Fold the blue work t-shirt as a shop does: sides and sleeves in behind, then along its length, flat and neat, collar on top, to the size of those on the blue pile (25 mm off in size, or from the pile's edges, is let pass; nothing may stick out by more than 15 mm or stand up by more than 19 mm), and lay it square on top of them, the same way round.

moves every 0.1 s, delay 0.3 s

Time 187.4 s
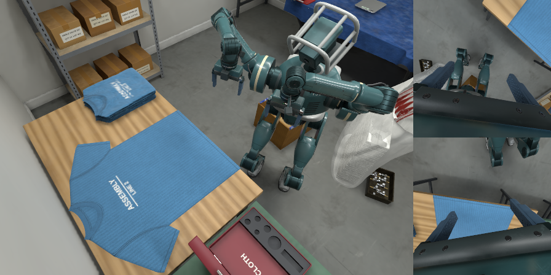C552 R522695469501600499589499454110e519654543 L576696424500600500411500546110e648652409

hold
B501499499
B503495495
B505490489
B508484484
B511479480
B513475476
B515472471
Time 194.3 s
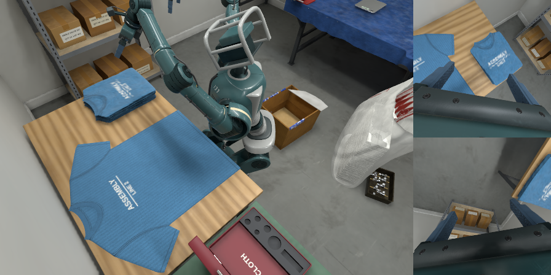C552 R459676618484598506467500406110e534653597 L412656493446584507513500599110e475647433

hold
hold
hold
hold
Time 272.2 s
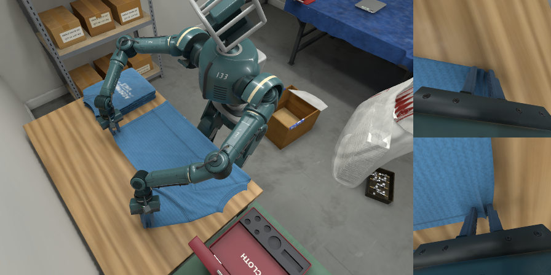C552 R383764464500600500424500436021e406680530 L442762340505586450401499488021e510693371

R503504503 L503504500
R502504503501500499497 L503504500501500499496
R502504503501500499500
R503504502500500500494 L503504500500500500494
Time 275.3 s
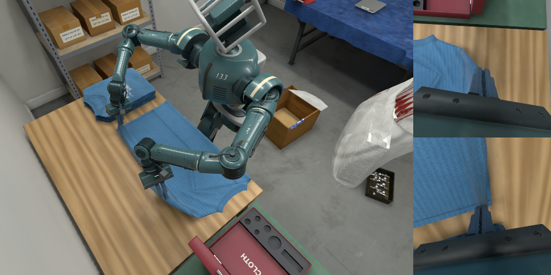C552 R390753471486598488425481437002e411675547 L463726356524587456412501453004e520672361

R507496507497500504500 L525491523500492500500e509474500
R507497507497500504500 L526494523500492500500e509475501
R508498507497500503500 L527496523501492500500e509475502
R508499507498500503500 L527499523501492500500e509479502
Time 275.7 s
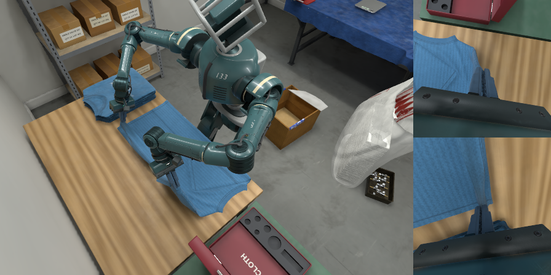C552 R394751473481597484426475438002e413675553 L474720365529587460418501442004e525661359

R507499506498500503500 L525501522500493500500e506489501
R504500504 L516501513500495499500
R502501501499500500500 L505500504
hold
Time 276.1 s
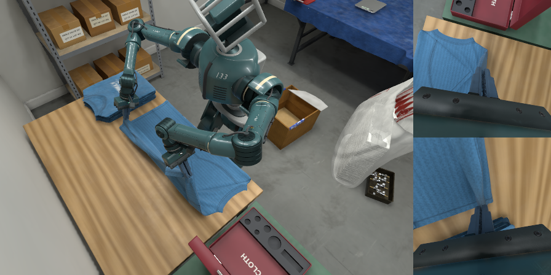C552 R397750476476595481427469439002e416674558 L486719375533587463425501433004e529651360

R500500500
hold
hold
hold
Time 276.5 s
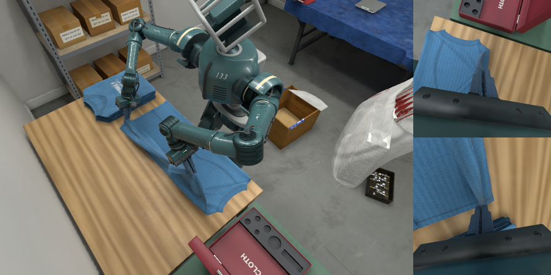C552 R398750477476595479427468439002e418674560 L488719377535587464427501431004e530650360

hold
hold
hold
hold
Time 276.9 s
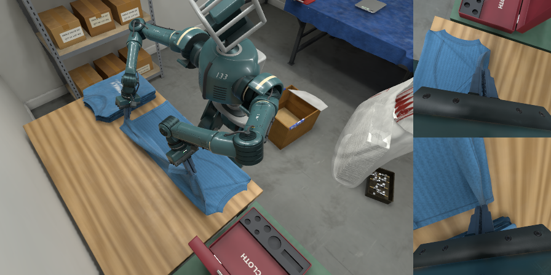C552 R398750477476595479427468439002e418674560 L488719377535587464427501431004e530650360

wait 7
Re502507501
Re503511503
Re503510503
R499499500500500501500e503511502
Re503511502
Re503510502
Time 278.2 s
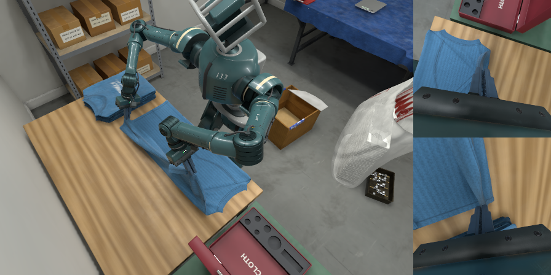C552 R398750477476595479427468439002e418677560 L488719377535587464427501431004e530650360

Re503510502
Re503511501
Re503510502
Re504512502
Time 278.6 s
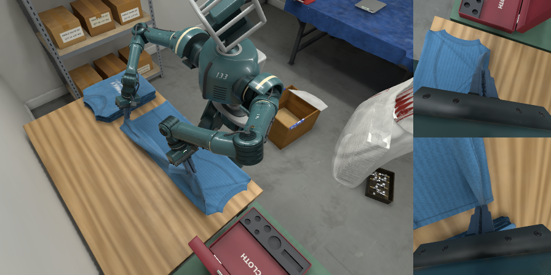C552 R398750477475595480427468439002e419681561 L488719377535587464427501431004e530650360

Re504513501
Re504513500
Re505515501
Re506517501
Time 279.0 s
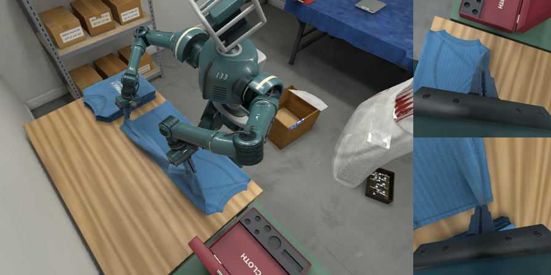C552 R398750477475595479427468439002e421686562 L488719377535587464427501431004e530650360

R499500500e507519500
Re508521499
Re509523498
R500500500e510525497
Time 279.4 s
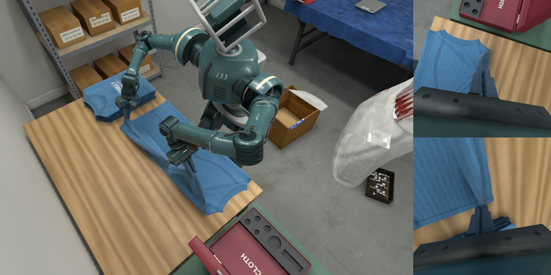C552 R398750477476595479427468439002e423692562 L488719377535587464427501431004e530650360

Re512527495
R500499499500500501500e514530493
Re515532490
R499500500e517533488
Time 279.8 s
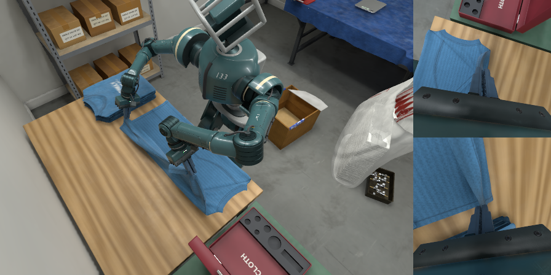C552 R398750477476595479427468439002e427702562 L488719377535587464427501431004e530650360

R499500501e518532486 L501500501
R504498504499500502500e516520496 L508500508500498501500e502491502
R509495507498500504500e513505509 L518501517499495501500e504486503
R512495509497500504500e512497517 L524504521499493501500e504492502
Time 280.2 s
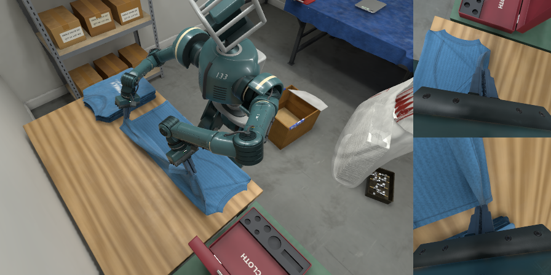C552 R398750477475595479427468439002e433716558 L488719377535587464427501431004e530650360

R512498510497500503500e513496519 L525509522500492500500e504500499
R512500510497500503500e515496519 L524512521501492500500
R512501510497500503500 L523514520500492500500
R512502510498500503500 L522516519500492500500
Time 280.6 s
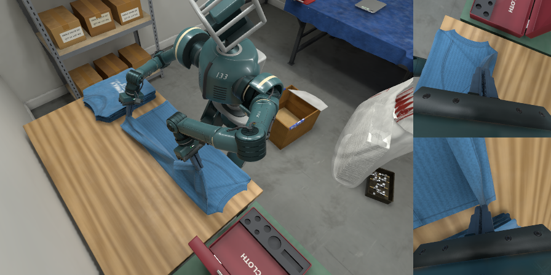C552 R402749480471593476429462441002e440720560 L496720384537587466433500426004e531646360

R511504510498500503500 L521518518500493500500
R510505509497500503500 L519520517501493500500
R510505509497500503500 L518522516501492500500
R510507508497500503500 L516524514500492500500e496521496
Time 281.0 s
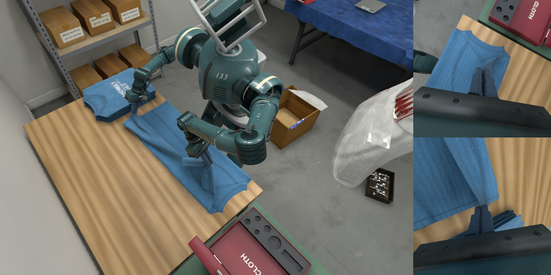C552 R407749485467590473431457442002e447718567 L506727393540587471442499419004e531649359

R510508508497500504500 L515525512500492500500e496522497
R509509507497500504500 L513526511501492500500
R508509507498500503500 L511527510500493500500
R507510507498500503500 L508529508500493500500
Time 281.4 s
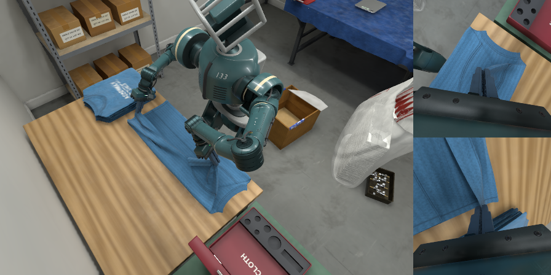C552 R411752488463588469433452444002e456717574 L514736399544587476452500412004e530656358

R507511506497500503500 L507529506500492500500
R507512505497500503500 L505530504501492500500
R506512505497500503500 L503529502501493501500
R504508503 L501520501500495501500
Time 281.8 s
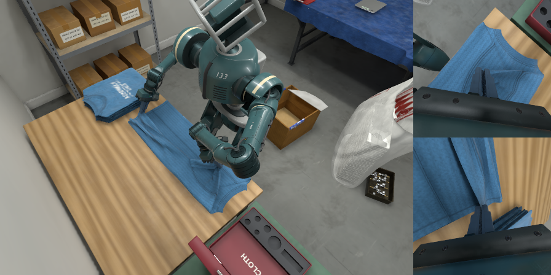C552 R415756492459584466435446446002e467717578 L519749403546587481462500408004e528665357

hold
R500501501
hold
L500500500
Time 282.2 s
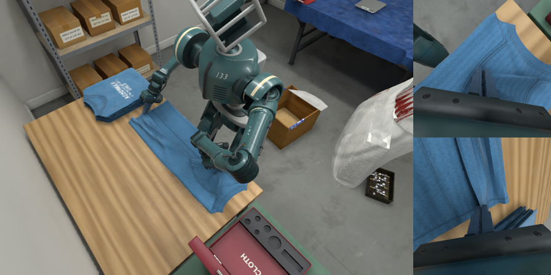C552 R417760493456582463437443447002e476716580 L520759404547587485470500404004e528673357

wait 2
R498496497502500498500 L495490495500502500500
R495492495504500495500 L490480490500504499500
R494491495505500494500 L488476488500504499500
R495491495505500494500 L488477488500504499500
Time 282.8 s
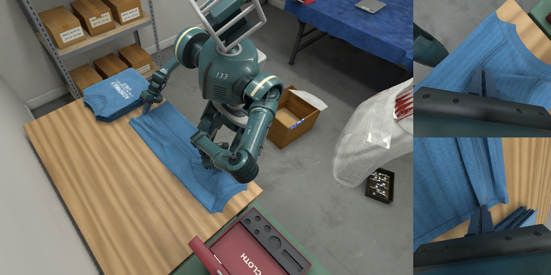C552 R417760493456582463437443447002e476716580 L520758404547587485470500405004e528673357

R495491495505500495500 L488479488500505500500e503482500
R493492495505500495500 L487481487500505500500e502484501
R493493494504500495500 L486481487500505500500e501485502
R493492494504500495500 L486481487500506500500
